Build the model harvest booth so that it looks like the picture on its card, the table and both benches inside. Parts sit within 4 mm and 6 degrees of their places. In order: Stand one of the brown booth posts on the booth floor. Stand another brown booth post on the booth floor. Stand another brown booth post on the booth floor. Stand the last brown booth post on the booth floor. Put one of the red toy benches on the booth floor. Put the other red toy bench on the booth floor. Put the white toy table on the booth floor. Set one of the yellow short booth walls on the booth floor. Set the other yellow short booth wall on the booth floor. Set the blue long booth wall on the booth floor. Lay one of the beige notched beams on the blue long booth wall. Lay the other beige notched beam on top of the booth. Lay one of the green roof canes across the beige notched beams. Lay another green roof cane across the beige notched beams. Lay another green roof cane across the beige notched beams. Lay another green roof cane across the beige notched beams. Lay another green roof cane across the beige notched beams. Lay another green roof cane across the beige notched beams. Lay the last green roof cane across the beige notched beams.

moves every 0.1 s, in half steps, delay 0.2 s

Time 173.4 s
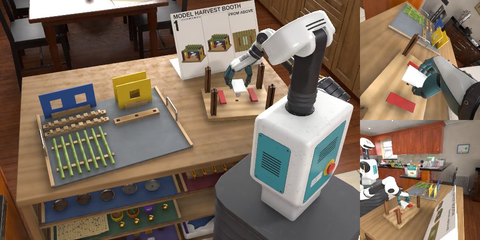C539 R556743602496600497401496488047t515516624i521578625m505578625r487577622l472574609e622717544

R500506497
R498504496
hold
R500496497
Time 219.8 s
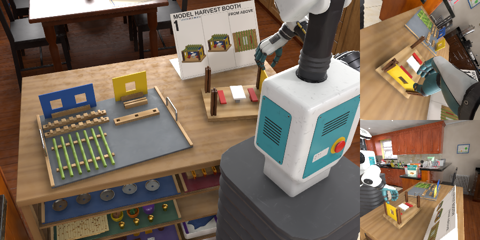C539 R585718605499599516404503472027t515526624i520568625m504567625r488568622l472570609e629693536

R500482497
hold
hold
hold
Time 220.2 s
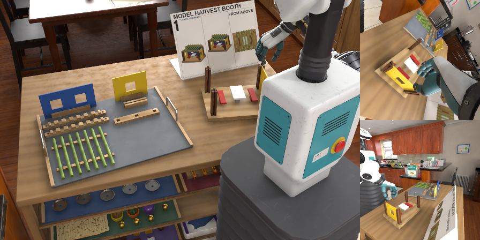C539 R585714605499599515404503472027t515526624i520568625m504567625r488568622l472570609e629692537

B500500501
B500500508
B500500518
B500500528
B500500536
B500500545
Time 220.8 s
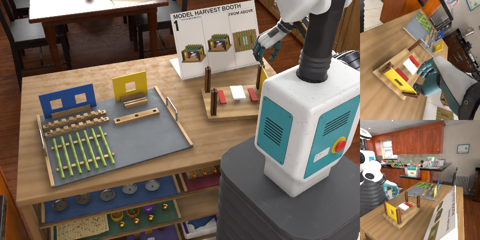C539 R579714606498599515405503468027t515526624i520568625m504567625r488568622l472570609e625692540

B500500553
B500500560
B500500566
B500500571
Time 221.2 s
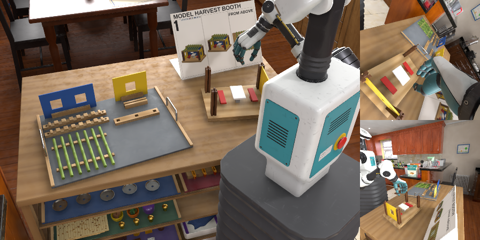C539 R552714605495599515412503453027t515526624i520568625m504567625r488568622l472570609e609692547

B500500575
R500496497 B500500578
B500500579
B500500580
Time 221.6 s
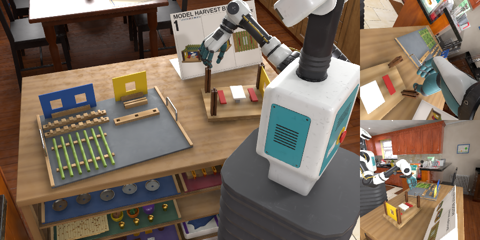C539 R521714599493599514423503436027t515526624i520568625m504567625r488568622l472570609e585692554

B500500580
B500500578
B500500575
B500500571
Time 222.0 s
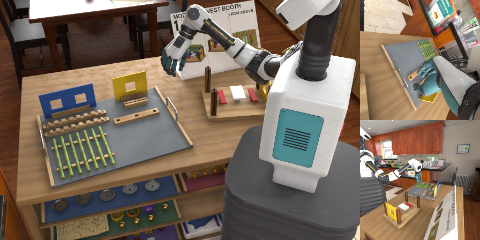C539 R481714580489599511443503418027t515526624i520568625m504567625r488568622l472570609e558692555

B500500565
B500500560
B500500552
B500500545
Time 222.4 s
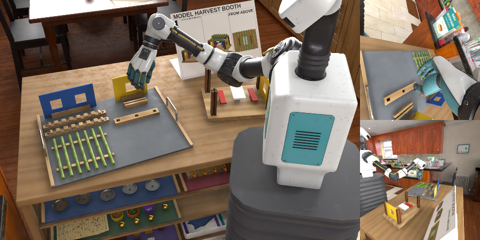C539 R458714562488599509459503409027t515526624i520568625m504567625r488568622l472570609e537692551

B500500537
B500500528
B500500518
B500500509
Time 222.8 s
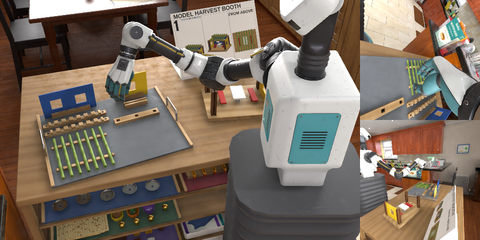C539 R443714547486599507471503404027t515526624i520568625m504567625r488568622l472570609e525692546

hold
hold
hold
hold
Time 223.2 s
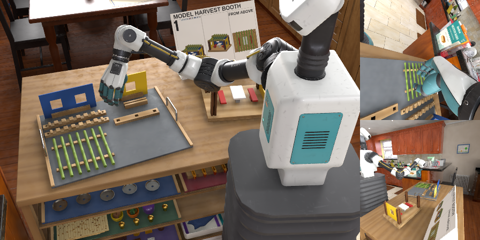C539 R441714544486599507474503404027t515526624i520568625m504567625r488568622l472570609e523692546

hold
R503496500500504500500
R503496505500508500500
R504496511499514502500
R503496515497520500500
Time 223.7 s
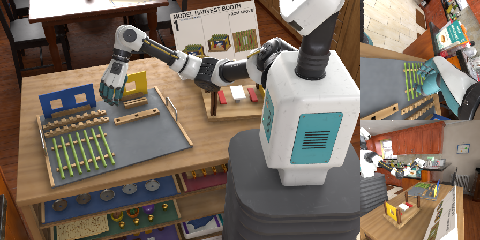C539 R441714544487599507472503404027t515526624i520568625m504567625r488568622l472570609e524691546

R504498524497526500500
R503498528497532500500
R503498531496536502500
R503498531496536502500
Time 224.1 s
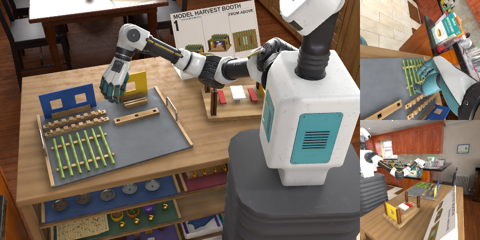C539 R442714549488599508457501410027t515526624i520568625m504567625r488568622l472570609e529690551

R503498531496536502500
R503498531497536500500
R503498531497536500500
R503498531496538502500
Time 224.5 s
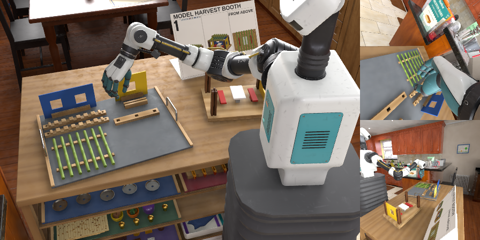C539 R442715557489599508432498427027t515526624i520568625m504567625r488568622l472570609e536688556

R502498532496538502500
R504498534497536500500
R502498532497536500500
R501498531496536502500
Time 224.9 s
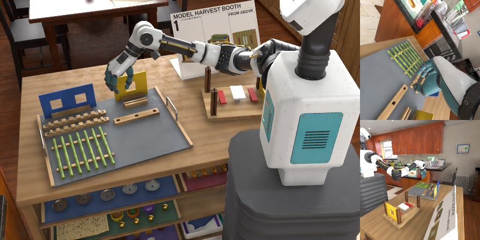C539 R442715564491599507414496449027t515526624i520568625m504567625r488568622l472570609e543685560

R501498531496536502500
R502498532497538500500
R504500534497538500500
R502498532497536500500
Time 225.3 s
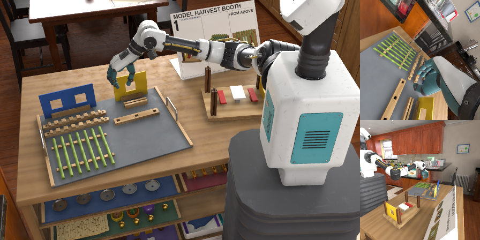C539 R443716572493600506403495475027t515526624i520568625m504567625r488568622l472570609e546683562

R504498534497536500500
R502498532497536500500
R502498532497538500500
R503498531496538502500
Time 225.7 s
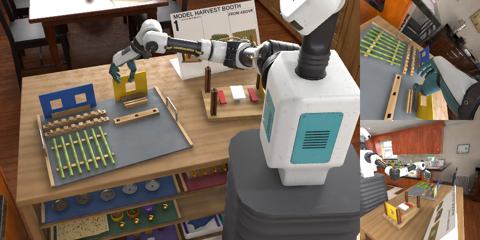C539 R443716580494600506400494502027t515526624i520568625m504567625r488568622l472570609e548683563

R503498531496536502500
R505500532497536500500
R503500531496536499500
R503500531496538499500
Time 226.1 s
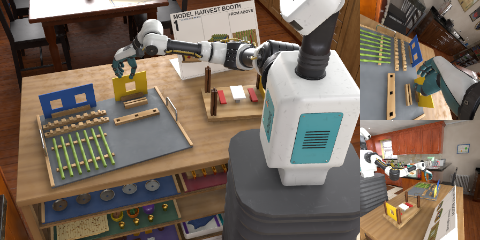C539 R444716586494600504404494526027t515526624i520568625m504567625r488568622l472570609e547685562

R501500531497538500500
R501500531497536500500
R503498531497536500500
R505496529497536500500
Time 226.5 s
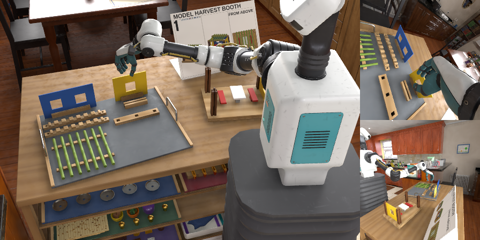C539 R444717593495600502414495552027t515526624i520568625m504567625r488568622l472570609e543688558

R503496531497536500500
R504498534497538500500
R504498534497538500500
R503498531497536500500
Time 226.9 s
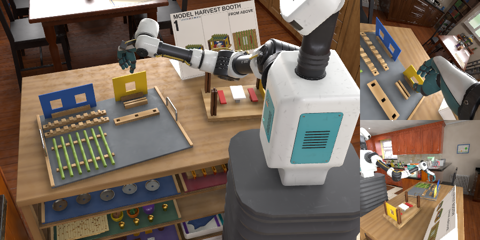C539 R444717601495600500431497573027t515526624i521568625m504567625r488568622l472570609e537690555

R502502530497532500500
R503506528498530499500
R503512525498524499500
R501518524500516500500
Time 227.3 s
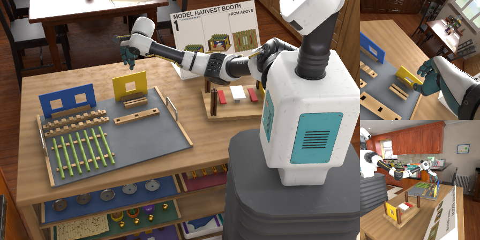C539 R445718609495600498455499589027t515526624i521568625m504567625r488568622l472570609e528690550

R499526520500510500500
R500530516
R500528513
R501522508
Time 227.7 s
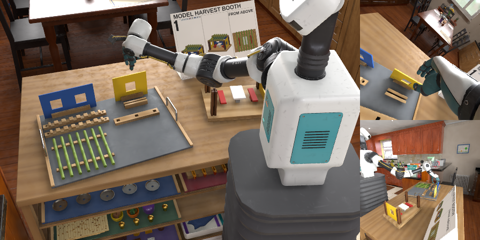C539 R444723613495600498463500593027t515526624i520568625m504567625r488568622l472570609e523689548

R501514506
R503508502
R503500500
hold
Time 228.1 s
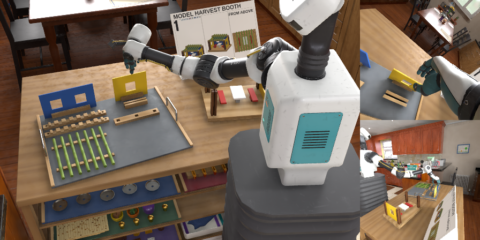C539 R444728616495600498463500593027t515526624i520568625m504567625r488568622l472570609e522689547

R502496497
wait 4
R501494496
hold
hold
